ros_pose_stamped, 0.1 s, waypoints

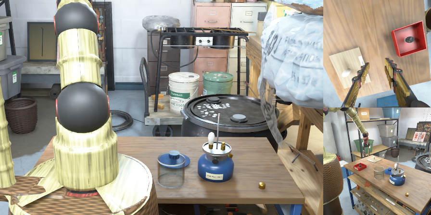R 638 206 129, -1 0 -100, -99 12 1, 48. Camera -780 -264 810, 93 9 -35, 10 -100 1
pose: {position: {x: 0.6383, y: 0.2064, z: 0.1288}, orientation: {x: 0.664, y: -0.748, z: -0.002, w: 0.005}}
gripper: {position: 0.0479}

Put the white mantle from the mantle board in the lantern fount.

pose: {position: {x: 0.7134, y: 0.2369, z: 0.1266}, orientation: {x: 0.663, y: -0.748, z: 0.000, w: -0.001}}
